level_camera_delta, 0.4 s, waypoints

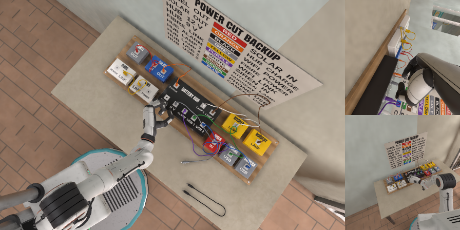R -17 1160 214, 77 38 51, -54 -4 84, 8, tips 24 46 155, 25 88 157, 9 61 105, -14 57 94, -30 55 84. Base. Camera 1277, 0 99 15, 100 0 0

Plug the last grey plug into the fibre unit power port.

R483487448510500532501t499499500i500500500m500500500r500500500l500499499 B500500500
